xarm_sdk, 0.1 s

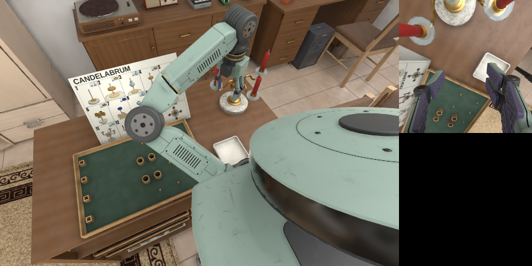R 573 -73 251, 2 -1 -100, -85 -53 -1, 68. Base. Camera 112 205 763, 52 -19 -83, -33 -94 2
arm.set_servo_cartesian([572.9, -72.9, 250.6, -179.4, -1.3, -57.7])
arm.set_gripper_position(481)
base.move(0.0, 0.0, 0.0)

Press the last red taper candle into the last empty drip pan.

arm.set_servo_cartesian([589.5, -16.4, 248.6, -179.7, -0.3, -57.6])
arm.set_gripper_position(539)
base.move(-0.1, 0.0, 0.0)
